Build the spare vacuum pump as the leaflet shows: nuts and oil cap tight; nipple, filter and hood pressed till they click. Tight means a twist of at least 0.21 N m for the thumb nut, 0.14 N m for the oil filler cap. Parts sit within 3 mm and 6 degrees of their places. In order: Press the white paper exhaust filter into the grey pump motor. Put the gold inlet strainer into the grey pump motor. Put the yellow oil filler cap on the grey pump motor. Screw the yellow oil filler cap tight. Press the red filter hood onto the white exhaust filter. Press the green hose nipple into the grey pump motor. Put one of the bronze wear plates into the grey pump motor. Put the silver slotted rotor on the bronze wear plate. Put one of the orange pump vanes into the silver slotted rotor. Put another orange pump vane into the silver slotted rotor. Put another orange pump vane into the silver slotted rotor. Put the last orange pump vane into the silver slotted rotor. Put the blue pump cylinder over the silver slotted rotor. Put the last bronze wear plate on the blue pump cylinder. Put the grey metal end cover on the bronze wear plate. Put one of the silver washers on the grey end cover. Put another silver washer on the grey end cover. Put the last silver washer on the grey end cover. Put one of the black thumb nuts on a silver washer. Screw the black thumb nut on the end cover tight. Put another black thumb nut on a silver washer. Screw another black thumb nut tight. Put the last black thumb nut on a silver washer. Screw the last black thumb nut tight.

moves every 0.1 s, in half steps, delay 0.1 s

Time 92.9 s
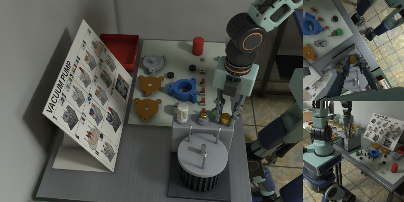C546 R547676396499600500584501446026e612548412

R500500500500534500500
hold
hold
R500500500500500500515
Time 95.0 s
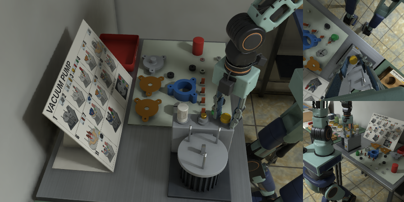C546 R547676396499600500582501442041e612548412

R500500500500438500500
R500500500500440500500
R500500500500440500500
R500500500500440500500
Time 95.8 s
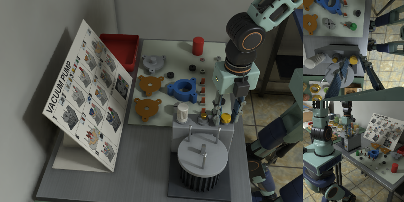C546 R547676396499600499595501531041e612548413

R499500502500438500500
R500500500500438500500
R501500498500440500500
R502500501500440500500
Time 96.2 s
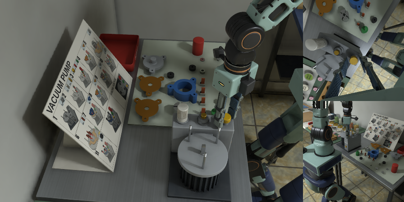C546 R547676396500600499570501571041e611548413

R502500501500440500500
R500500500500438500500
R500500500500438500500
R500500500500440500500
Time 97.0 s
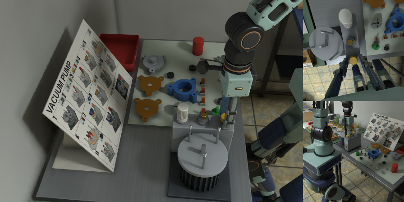C546 R547676396500600499491501600041e611548413

R501500498500438500500
R500500500500440500500
R500500500500440500500
R500500500500450500500
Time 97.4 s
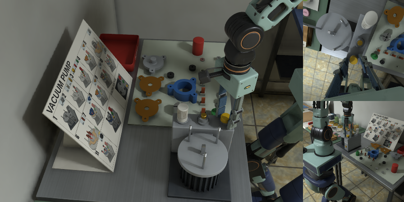C546 R547676396501600499443501582041e611548414

R498500499500474500500
hold
hold
hold
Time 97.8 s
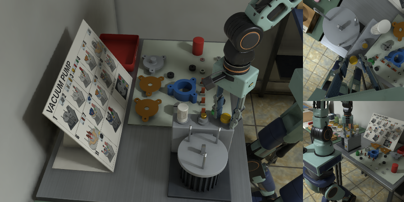C546 R547676396501600499430501571041e610548414

hold
hold
hold
R500500500500500500460
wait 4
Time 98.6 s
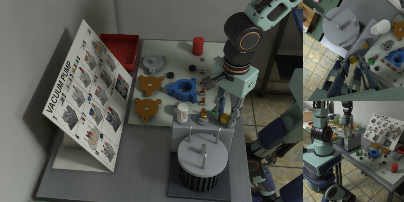C546 R547676396501600499429501571027e610548414

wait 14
R500500500
hold
hold
hold
R500500500500516500500
R500500500500546500500
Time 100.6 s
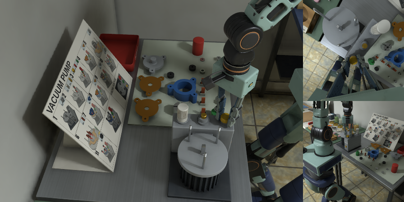C546 R547676396501600499433501574026e610548414

R500500500500570500500
R502500501500578500500
R502500501500580500500
R502500501501578498500
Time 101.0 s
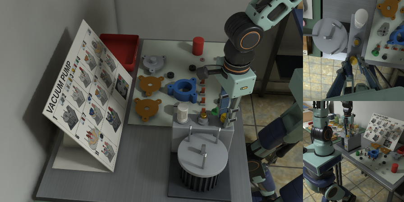C546 R547676396501600499482501598026e611548413

R500500500501580498500
R500500500500580500500
R500500500500480500500
hold
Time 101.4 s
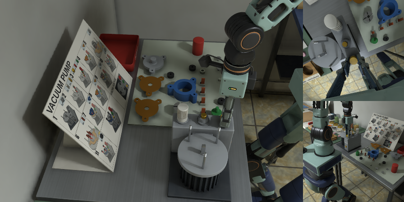C546 R547676396500600499524501597026e611548413

hold
hold
hold
R500500500500500500515
hold
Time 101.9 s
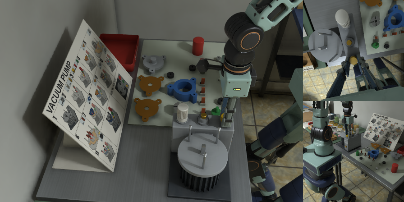C546 R547676396501600499504501600026e611548413

hold
hold
hold
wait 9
R500500500500492500500
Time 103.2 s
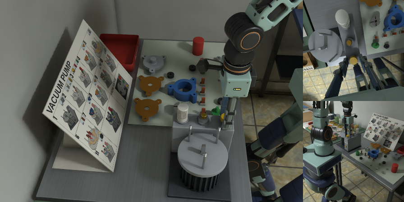C546 R547676396501600499504501600041e611548413

R500500500500470500500
R500500500500448500500
R500500500500440500500
R500500500500438500500
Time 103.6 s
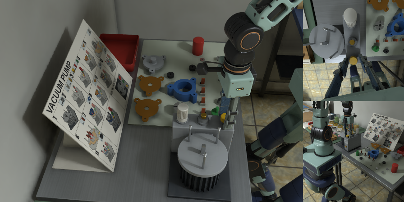C546 R547676396501600499477501597041e611548413

R500500500500438500500
R500500500500440500500
R500500500500440500500
R500500500500440500500
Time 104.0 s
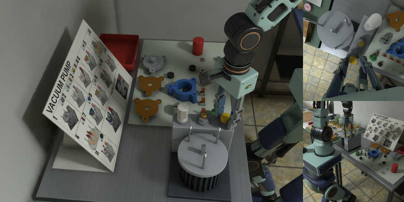C546 R547676396501600500435501576041e610548414

R500500500500448500500
R500500500500470500500
hold
hold
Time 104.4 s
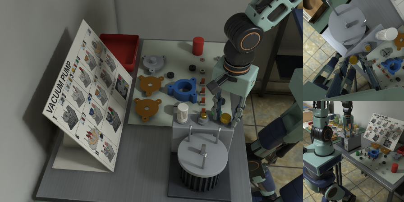C546 R547676396501600500415501553041e610548414

R498500499500500500500
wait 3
R500500500500500500460
hold
hold
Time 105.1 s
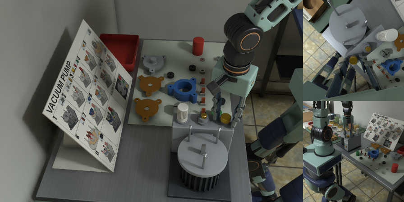C546 R547676396501600500415501553034e610548414

hold
hold
hold
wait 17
R500500500500504500500
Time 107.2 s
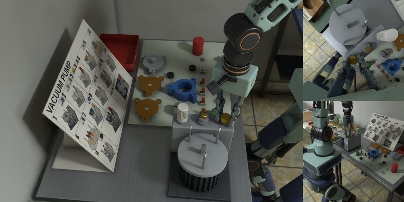C546 R547676396501600500415501553026e610548414

R500500500500512500500
R500500500500518500500
R500500500500520500500
R500500500500516500500
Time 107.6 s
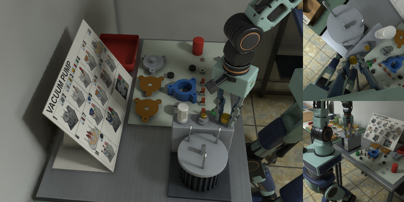C546 R547676396501600500421501562026e610548414

R500500500500500500500
hold
hold
hold
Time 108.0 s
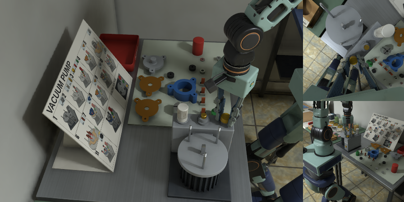C546 R547676396501600500422501562026e610548414

hold
R500500500500498500516
hold
hold
hold
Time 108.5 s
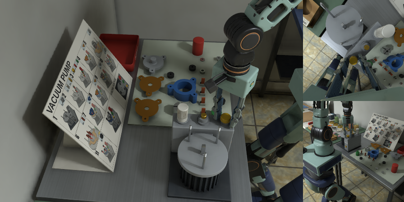C546 R547676396501600500421501562042e610548414

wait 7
R500494500
R500484500500500503500
R500472500
R502462501500500500500
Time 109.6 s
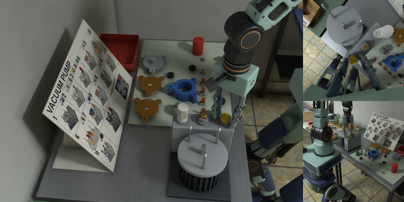C546 R547674396500600500421500562042e613548414

R498450511
R499446526500504500504
R498462551500512500500
R495482573500520500503
